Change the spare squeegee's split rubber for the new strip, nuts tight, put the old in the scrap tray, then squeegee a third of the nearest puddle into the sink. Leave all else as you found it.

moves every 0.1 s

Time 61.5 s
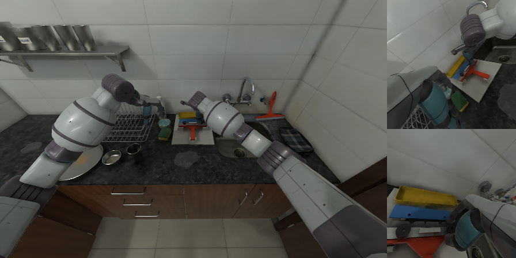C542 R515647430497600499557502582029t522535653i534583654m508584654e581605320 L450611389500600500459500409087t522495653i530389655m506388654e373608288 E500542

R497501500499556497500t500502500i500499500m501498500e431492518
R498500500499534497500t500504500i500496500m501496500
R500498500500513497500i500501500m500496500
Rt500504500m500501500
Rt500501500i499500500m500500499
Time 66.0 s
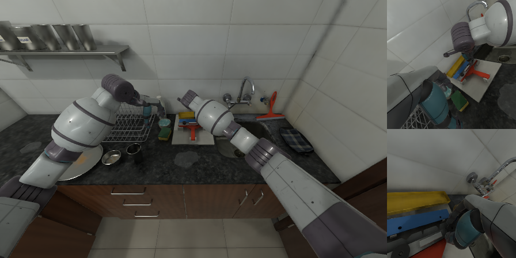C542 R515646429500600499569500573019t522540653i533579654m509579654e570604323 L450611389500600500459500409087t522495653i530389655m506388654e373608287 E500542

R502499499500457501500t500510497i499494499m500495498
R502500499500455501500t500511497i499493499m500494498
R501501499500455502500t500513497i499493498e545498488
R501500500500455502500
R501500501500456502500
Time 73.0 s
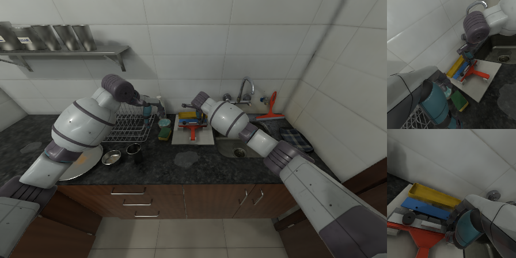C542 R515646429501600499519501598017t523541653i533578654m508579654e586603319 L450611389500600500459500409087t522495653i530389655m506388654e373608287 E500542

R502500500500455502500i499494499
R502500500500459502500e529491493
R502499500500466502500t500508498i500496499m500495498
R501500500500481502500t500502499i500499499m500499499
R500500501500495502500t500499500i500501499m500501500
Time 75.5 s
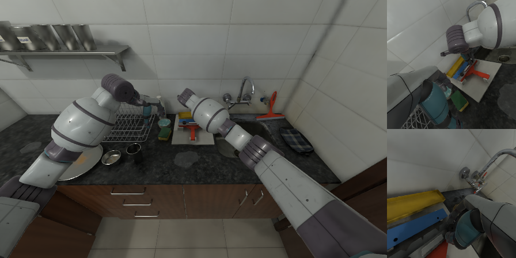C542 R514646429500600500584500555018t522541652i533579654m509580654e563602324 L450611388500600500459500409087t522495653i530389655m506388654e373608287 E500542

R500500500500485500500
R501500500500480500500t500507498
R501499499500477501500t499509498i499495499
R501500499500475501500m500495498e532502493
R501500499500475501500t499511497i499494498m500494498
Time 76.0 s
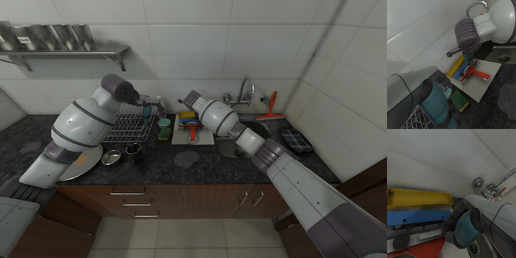C542 R514646429500600499561500579018t522541653i533579654m508579654e575604322 L450611388500600500459500409087t522495653i530389655m506388654e373608287 E500542

R502499499500475501500
R502500500500475501500t499512496i499493498m500493498
R501500500500477501500
R501499500500483501500t500507498i500497499m500497499
R500499500500493501500t500501500i500499500m500500499e509497498
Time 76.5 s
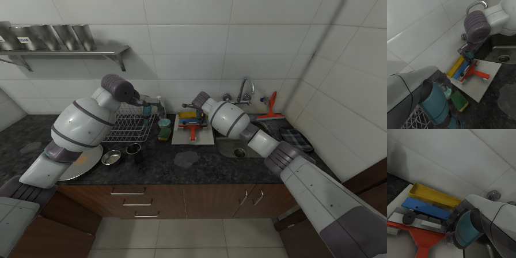C542 R515646429501600499524501597018t522541653i534579654m509579654e587604319 L450611388500600500459500409087t522495653i530389655m506388654e373608288 E500542

R500499501500501501500t500499500i500501500m500501500
R499499501500504501500i500501500m500501500
R499501500500512501500t500499500i500501500m500501500
R500501501500530500500i500502500m500501500
R499500501500545500500t500497500i500504500m500503500e452499513
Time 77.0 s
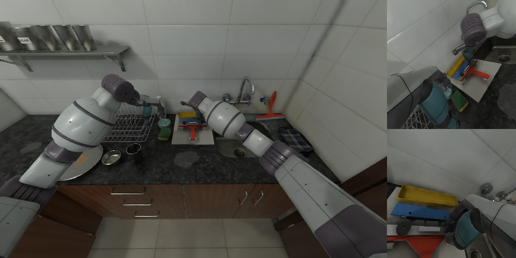C542 R515646429498600499551501586023t522538653i534581654m509581654e582604320 L450611389500600500459500409087t522495653i530389655m506388654e373608288 E500542

R497500501500551499500
R498500500499543498500t499499500i500497500m500497500
R498500499499524498500i500496500
Rt499500500i500496500m500499500
Rm500499500
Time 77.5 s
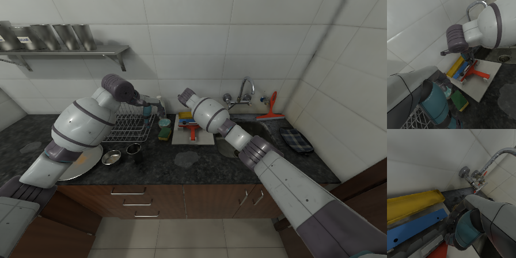C542 R515646429499600499585501553023t521536653i534579654m509581655e563602324 L450611389500600500459500409087t522495653i530389655m506388654e373608287 E500542

Rt501505499m500498499
Rt501510498i499496499m500495498
hold
Rt501506499i499497499m500497499
Rt501506498i499496499m500497499
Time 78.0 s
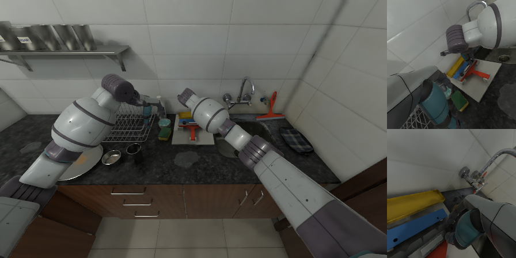C542 R515646429499600499585501553019t521539653i533579654m509579654e563602324 L450611389500600500459500409087t522495653i530389655m506388654e373608287 E500542

hold
R500500500500496500500t501508498i500495499m500496499
R500499500500485500500
R501499499500474500500m500495499e533504494
R501500499500466500500
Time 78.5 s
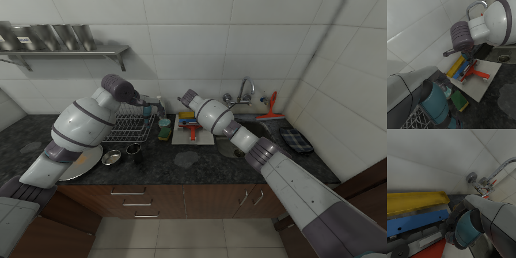C542 R515646429500600499569500572018t522540653i534579655m509578654e570603323 L450611389500600500459500409087t522495653i530389655m506388654e373608287 E500542

R501500499500463501500t500510497i499493498m500495498
R501499499500461502500t500511497m500495498e545501489
R501499499501461502500m500495498
R501499500501462502500t500512497i498493498m500494498
R500499500500465502500
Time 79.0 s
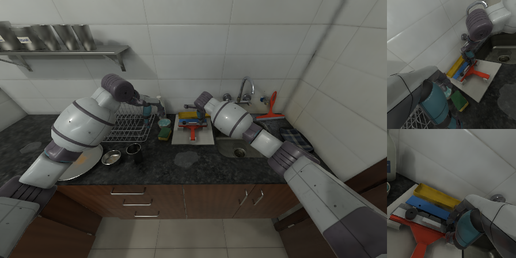C542 R515646429501600500510500600017t522540653i534578654m509578654e589603318 L450611388500600500459500409087t522495653i530389655m506388654e373608287 E500542

R500498500500468502500e524492495
R500498500500473501500
R500498500500478501500
R500500500500482502500
R501500501500486502500
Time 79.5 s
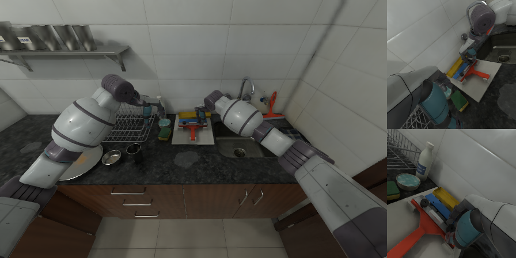C542 R515645429500600500468500595017t521540653i533578654m509577654e598600317 L450611389500600500459500409087t522495653i530389655m506388654e373608288 E500542

R501499501500491501500
hold
Rt501508498i500495499m500497499
hold
hold
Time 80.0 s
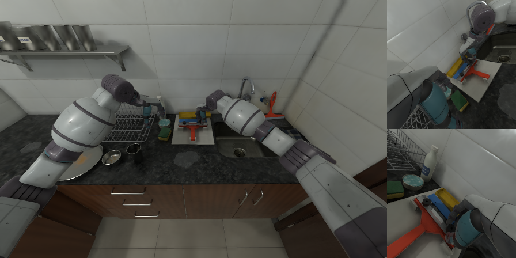C542 R515645429499600500463500593018t521540653i534578655m509578654e599600317 L450611389500600500459500409087t522495653i530389655m506388654e373608288 E500542

R500499500
R499498500
R499496500
R499495501
R500493501
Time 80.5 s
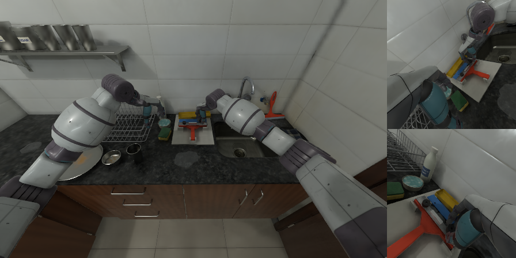C542 R515643429499600500463500593018t521540653i534578655m509578654e598599317 L450611389500600500459500409087t522495653i530389655m506388654e373608288 E500542

R500491500
R501487499
R501485497500501500500
R501491483499507500500
R501500467499513500500e517508488
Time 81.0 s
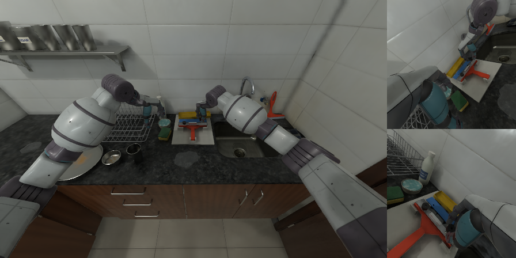C542 R515638425499600499469500595018t521540653i534578655m509578654e600598317 L450611389500600500459500409087t522495653i530389655m506388654e373608287 E500542

R501507455500517500500e521514482
R501507452500518499500t501510497i498494498m500496498
R500510452499517499500t501511497i498493498m500495498
R499514457499516499500t501512497
R499521471499510499500
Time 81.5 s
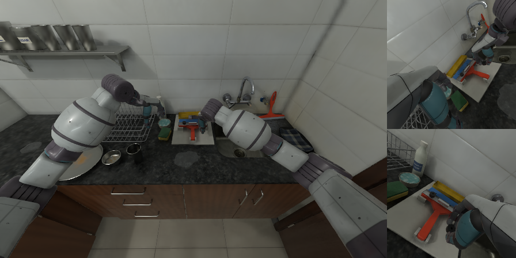C542 R516643402499600500498499600017t521540653i534578654m509577654e608607308 L450611389500600500459500409087t522495653i530389655m506388654e373608288 E500542

R498525486
R499528496e499508494
R499527499e499507495
R500520499e500506496
R500512499e500505497
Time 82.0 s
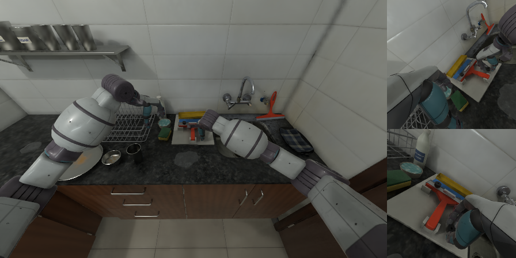C542 R515655400500600499499501600017t521540653i534578655m509578654e608611304 L450611388500600500459500409087t522495653i530389655m506388654e373608287 E500542

R500506500e501502498
R500504500
hold
hold
hold
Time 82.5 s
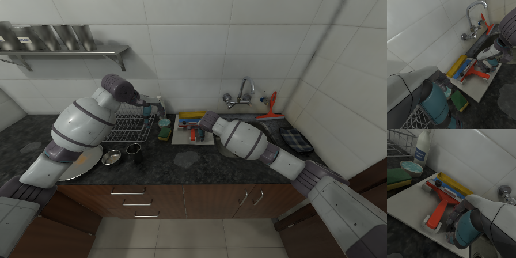C542 R515656400500600499499501600017t521540653i534578655m509578654e608612304 L450611389500600500459500409087t522495653i530389655m506388654e373608287 E500542

Rt500506498i499496499m500498499
Rt499500500i500499500m500499500
Rt500499500i500501500m500501500
hold
Rt501500500i500501500m500501500
